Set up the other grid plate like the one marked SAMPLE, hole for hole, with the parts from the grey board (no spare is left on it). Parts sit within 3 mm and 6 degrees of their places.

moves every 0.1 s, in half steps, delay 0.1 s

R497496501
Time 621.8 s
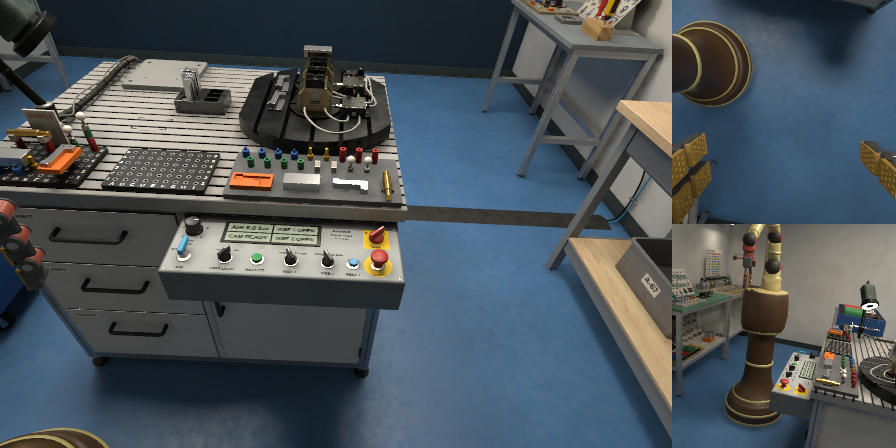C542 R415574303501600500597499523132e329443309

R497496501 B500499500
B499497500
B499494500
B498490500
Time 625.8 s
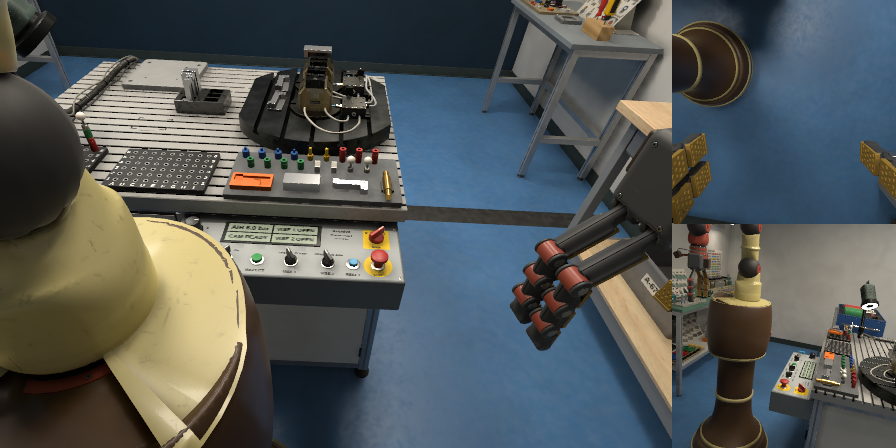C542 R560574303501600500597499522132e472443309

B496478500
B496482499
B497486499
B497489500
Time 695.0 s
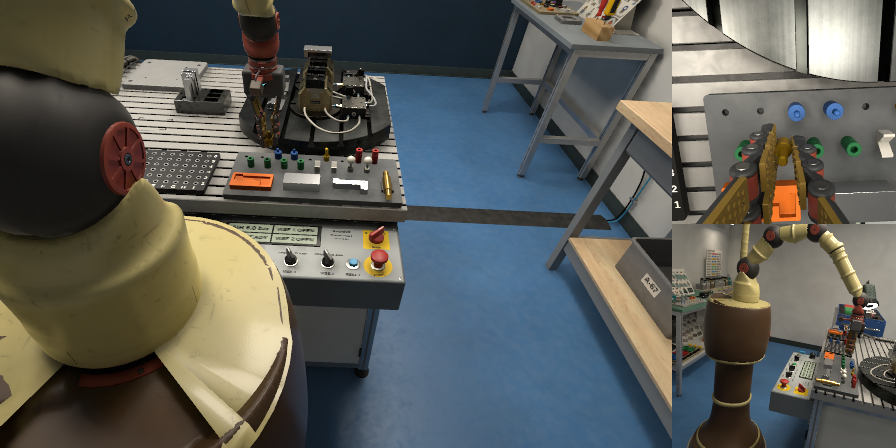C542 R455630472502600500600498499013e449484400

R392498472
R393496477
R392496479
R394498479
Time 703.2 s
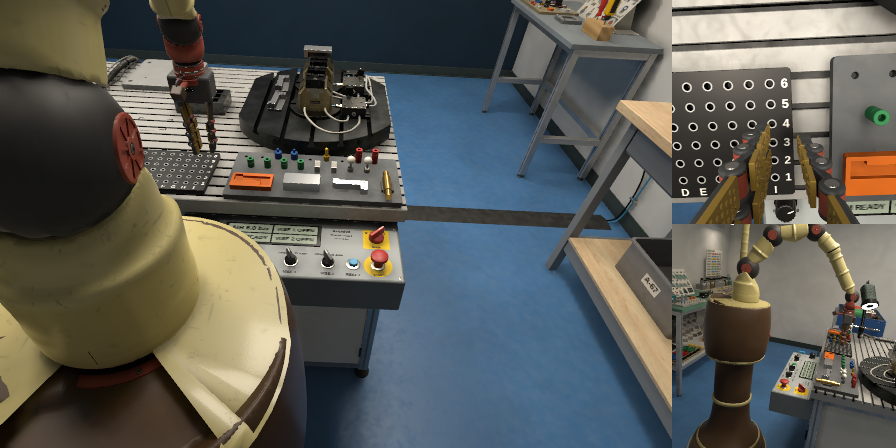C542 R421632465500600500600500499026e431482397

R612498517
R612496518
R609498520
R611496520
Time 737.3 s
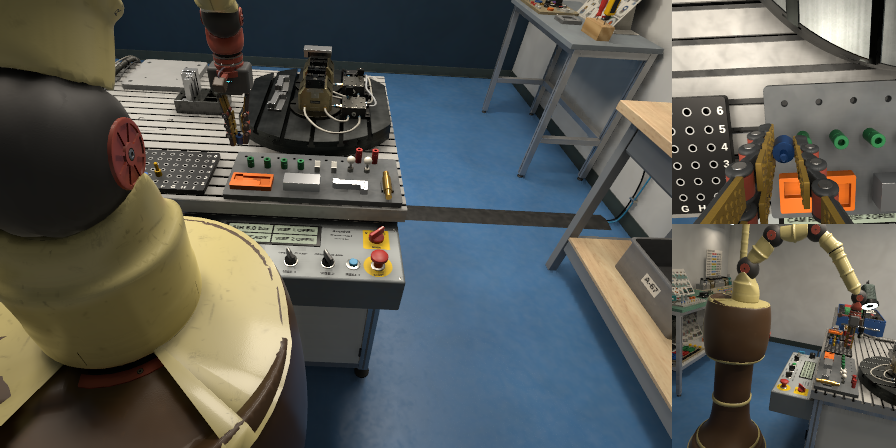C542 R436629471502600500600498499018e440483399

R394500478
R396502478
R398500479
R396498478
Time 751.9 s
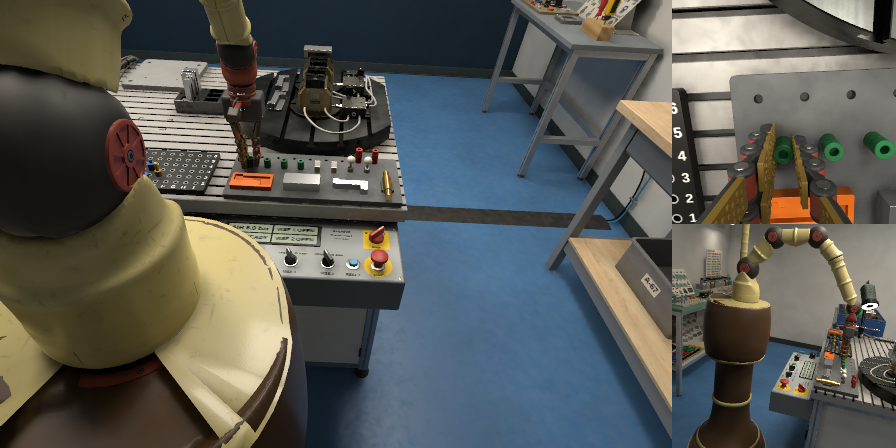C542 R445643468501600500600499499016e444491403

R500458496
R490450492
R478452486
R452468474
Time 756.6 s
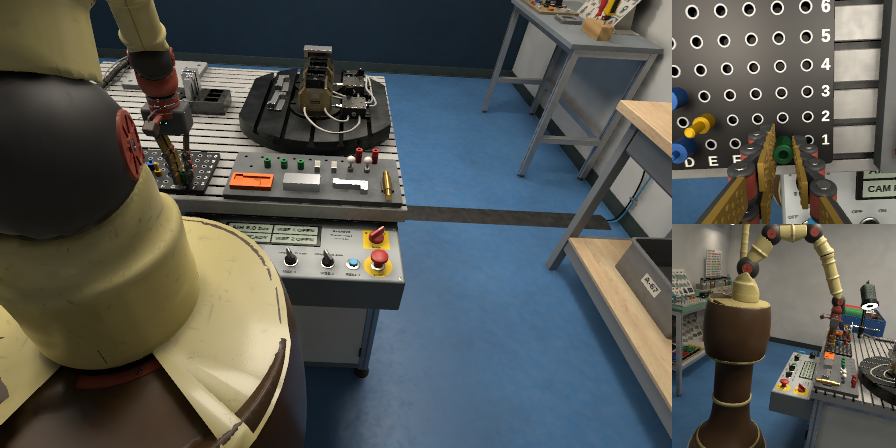C542 R408643447501600500600499499016e421484393

R503504497
R503504497
hold
R502500496
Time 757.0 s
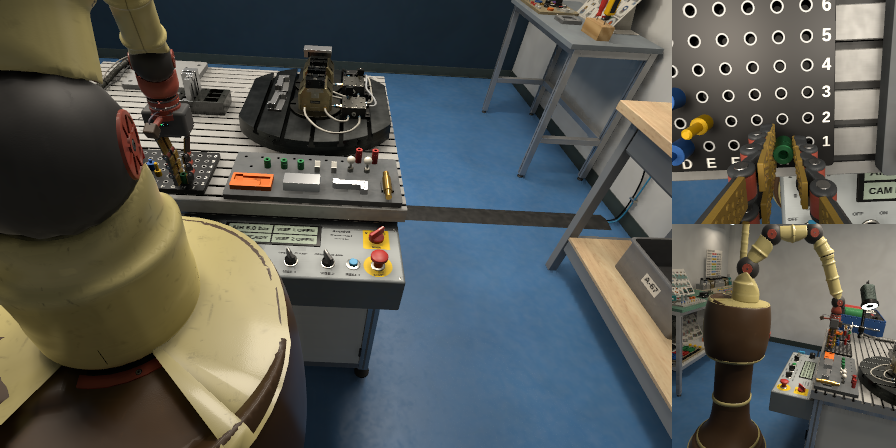C542 R408644447501600500600499499016e421485394

hold
hold
R502498496499500502515
R502498496499500502512
hold
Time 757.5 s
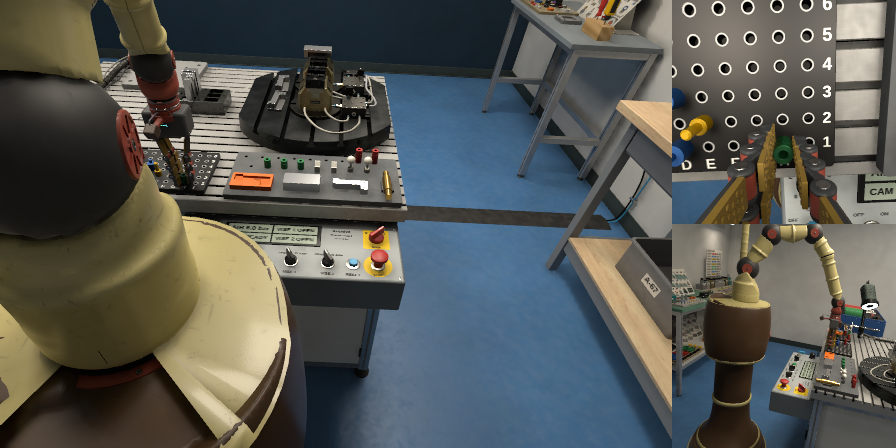C542 R408645447501600500600499499016e421485394

hold
hold
R502498496498500499500
hold
hold
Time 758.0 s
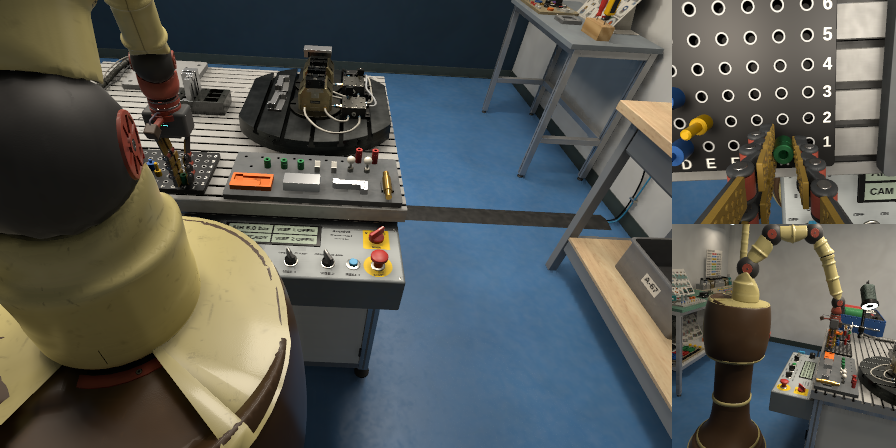C542 R408645447501600499600499499019e421485394

hold
hold
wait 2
R503490499
R503482499
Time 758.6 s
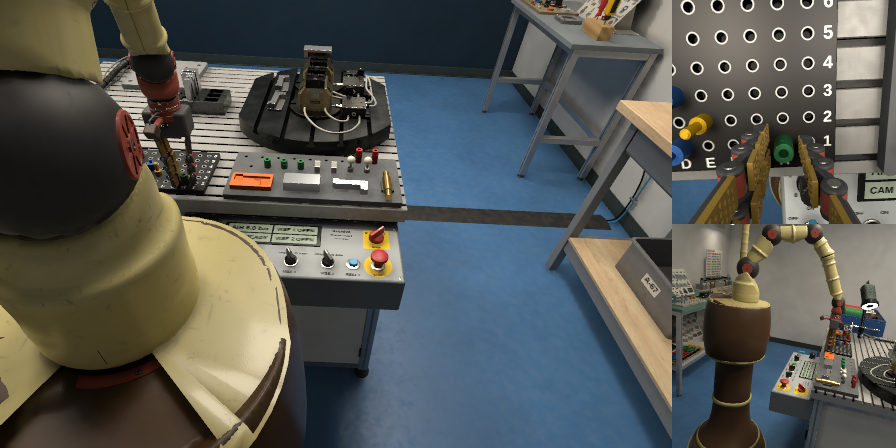C542 R408645447501600499600499499028e421486394

R503468499
R506458500
R517454505
R534458512
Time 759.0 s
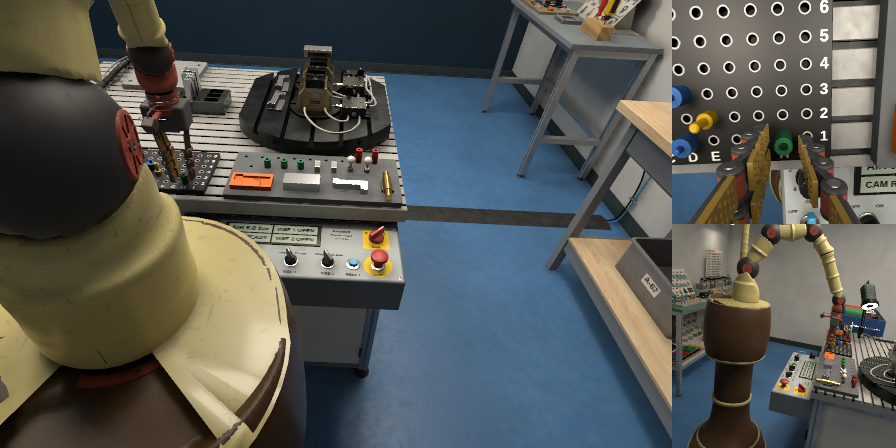C542 R408640447501600499600499499028e422482392

R562474522
R586488534
R603498539
R605498540
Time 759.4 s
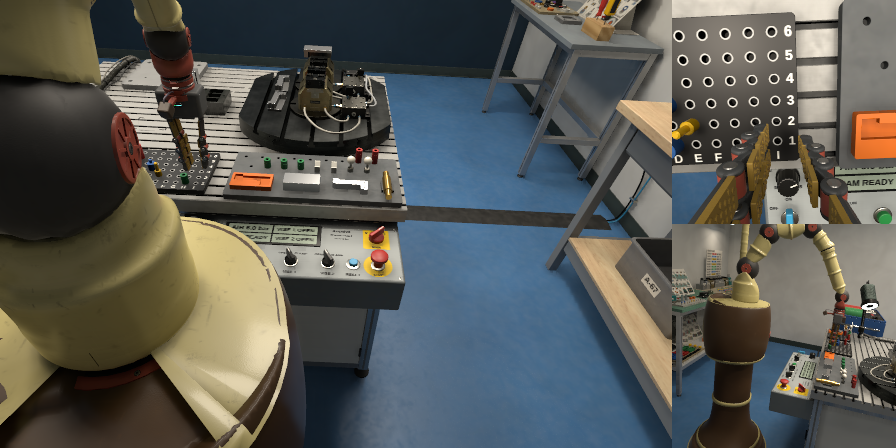C542 R419635451501600499600499499028e429479392

R598496535
R588496533
R576496530
R567500526
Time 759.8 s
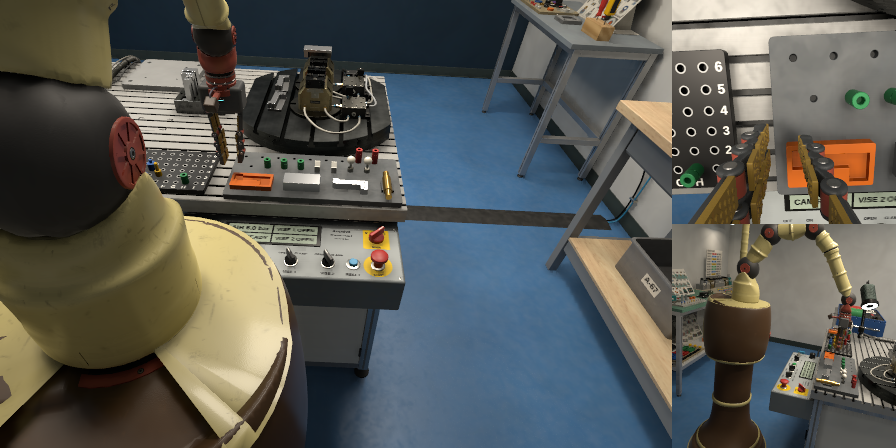C542 R438635459500600499600500499028e440481396

R556500521
R549498518
R540496514
R532494511
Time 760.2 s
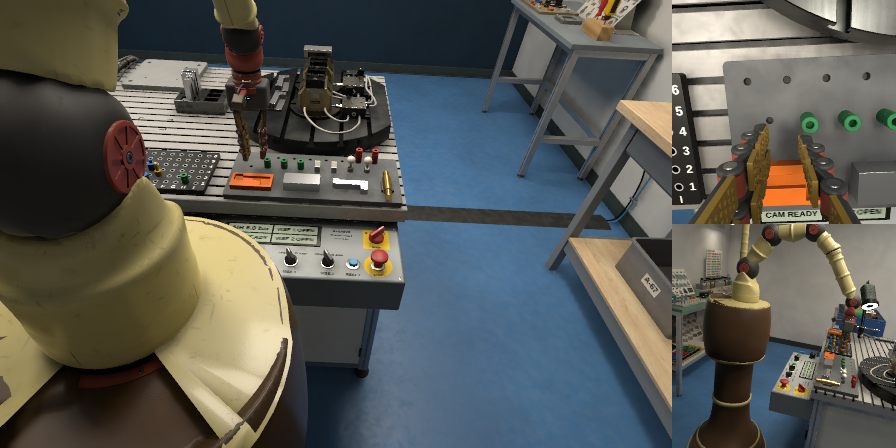C542 R450635464500600499600500499028e447484398

R525496508
R519500506
R509502504
R504504502
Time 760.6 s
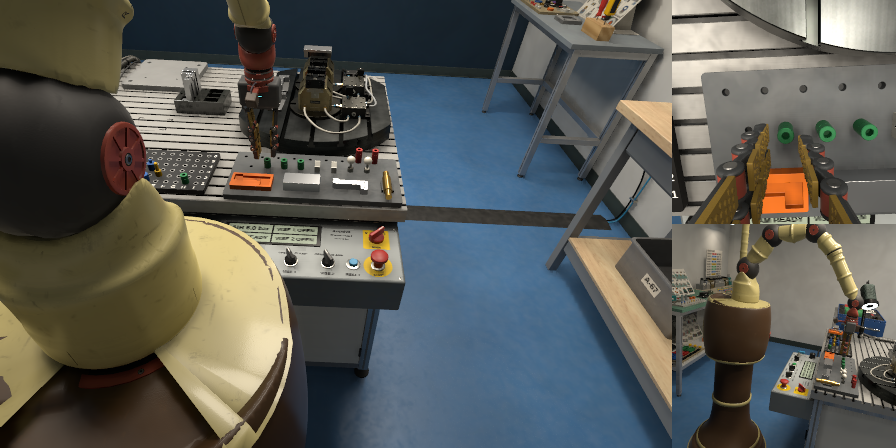C542 R456635467501600499600499499028e450485399

R500504500
R500504500
R498502499
R499502497
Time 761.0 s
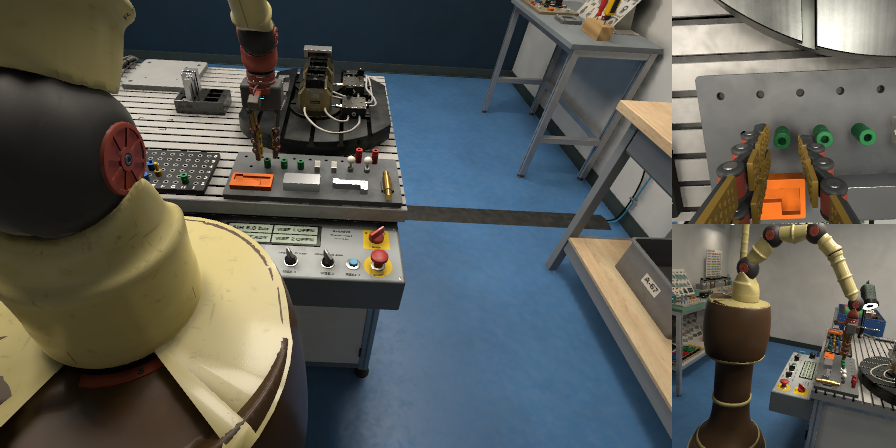C542 R457637467501600499600499499028e450487400

hold
hold
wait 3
R497496497
R495496496
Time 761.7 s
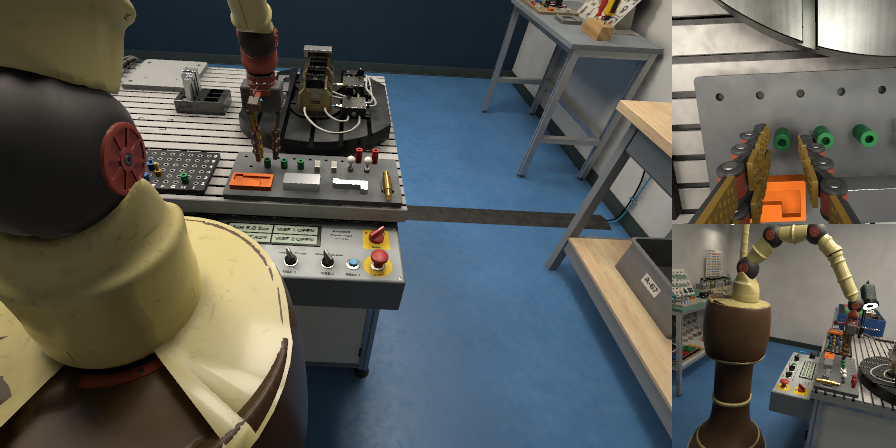C542 R457637467501600499600499499028e450487400

hold
hold
hold
R501500498
R501504498502498501500
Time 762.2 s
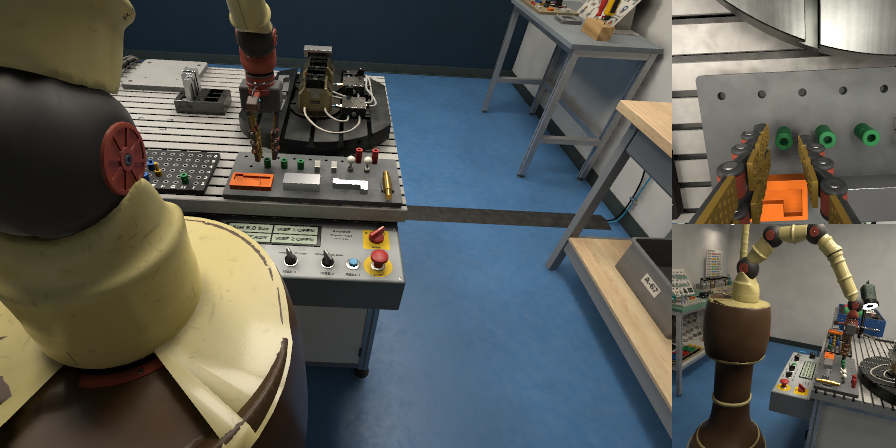C542 R456637467501600499600499499028e450487400

R499512497
R499516497
R499518497
R499514497
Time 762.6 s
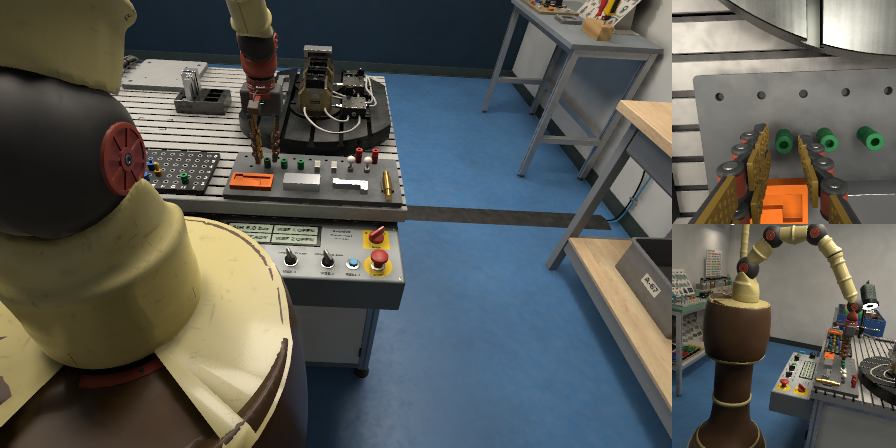C542 R456640467501600500600499500028e450489401

R499510497
R499508497
R501506498
R501504498
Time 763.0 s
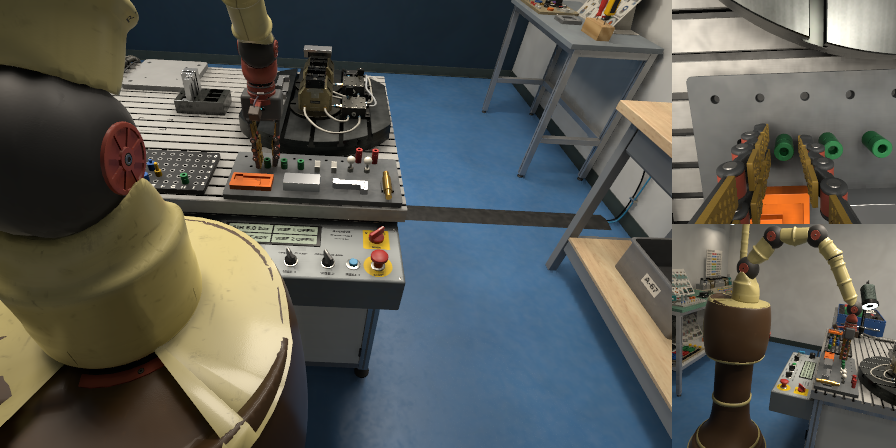C542 R456643467501600500600499500028e450491402

R501500498
R499500497
hold
hold
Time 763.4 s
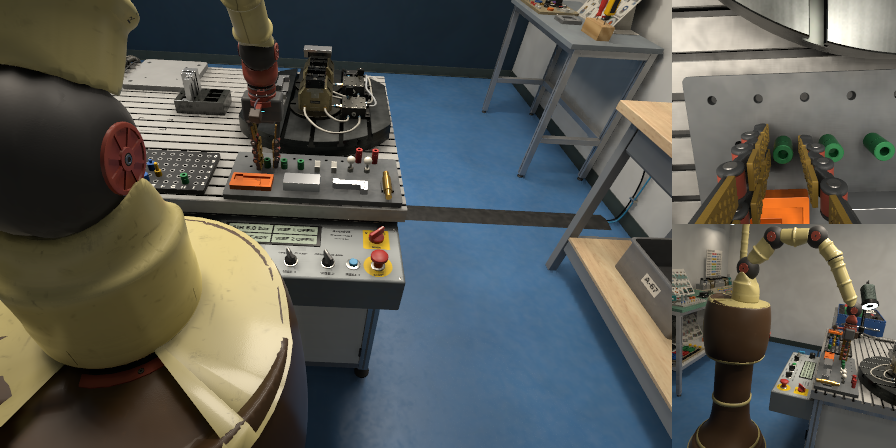C542 R456644467501600500600499500028e450492403

hold
R499496497501500498472
hold
hold
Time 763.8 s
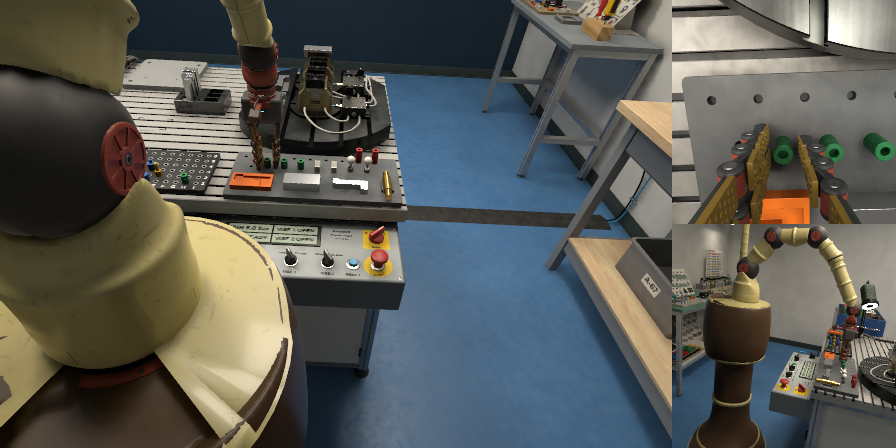C542 R456644467501600500600499500028e450492403

hold
hold
hold
hold
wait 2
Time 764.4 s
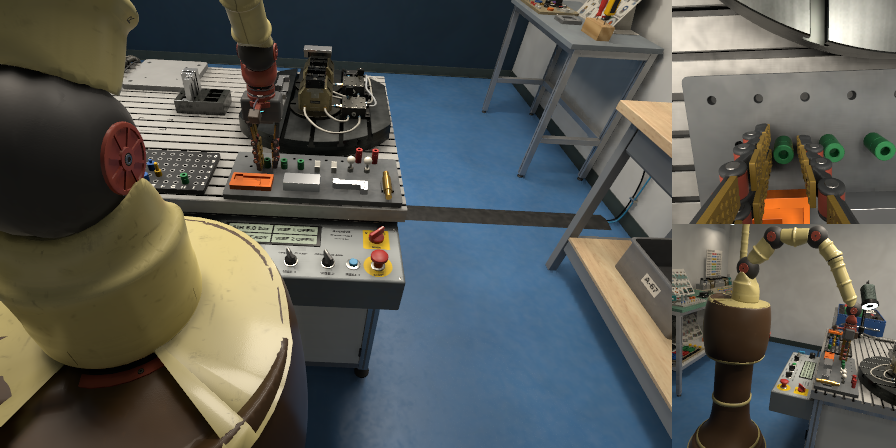C542 R456644467501600500600499500022e450492403

hold
hold
hold
hold
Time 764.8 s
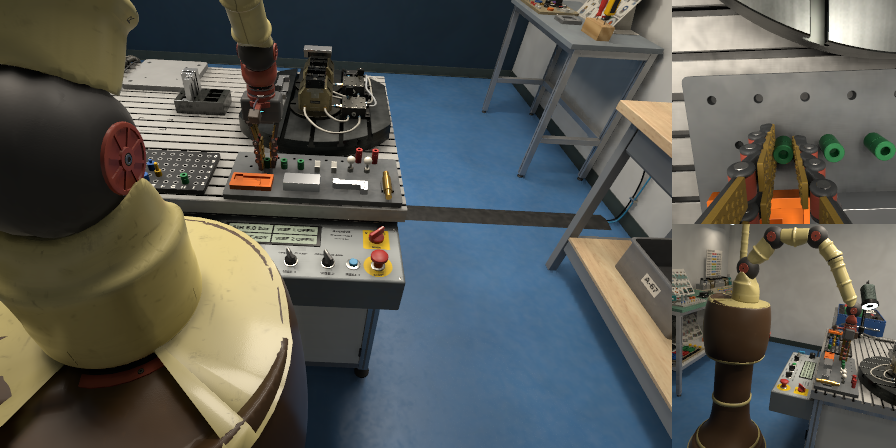C542 R456644467501600500600499500016e450492403

hold
R499490497
R499482497
R501466498
R497456497499500502500
R484452496
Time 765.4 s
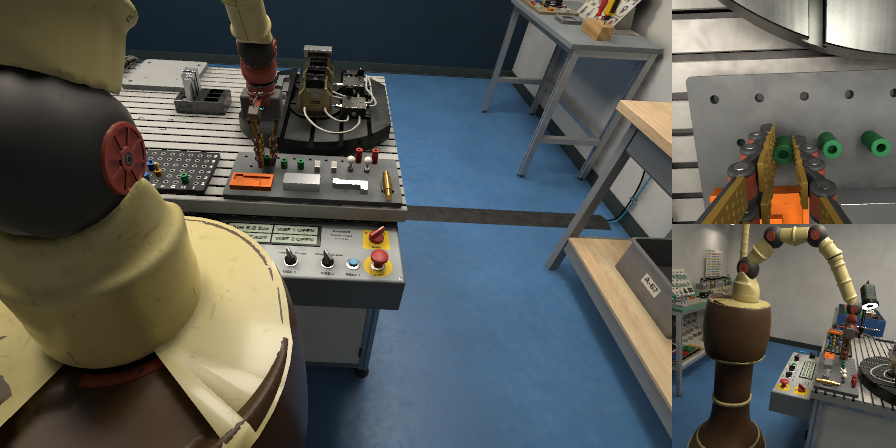C542 R456642467501600500600499500016e450490401

R464460492
R436474488
R409488484
R393496481
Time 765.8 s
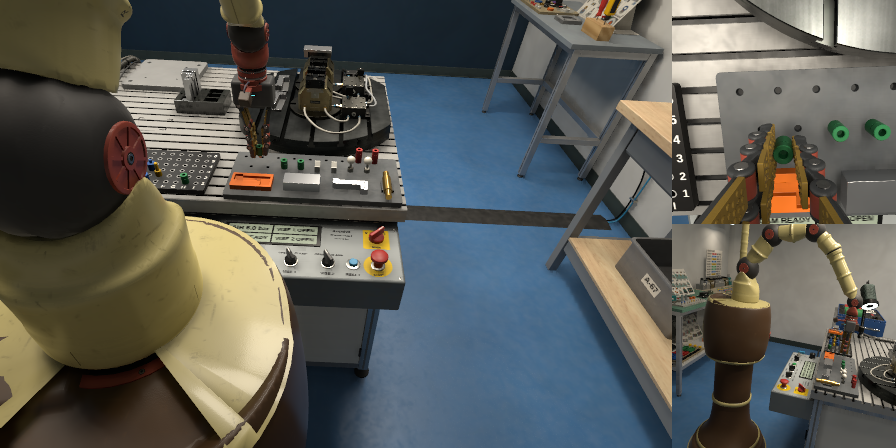C542 R450634466501600500600499500016e446484398

R390496482
R395496482
R401498483
R414498483501502503500
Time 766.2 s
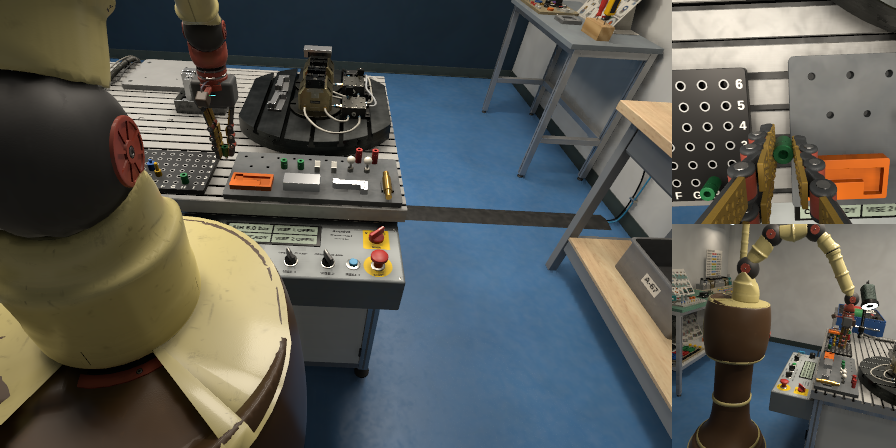C542 R429634463501600500600499500016e434483397

R428498485
R443498487
R454500491
R470506494
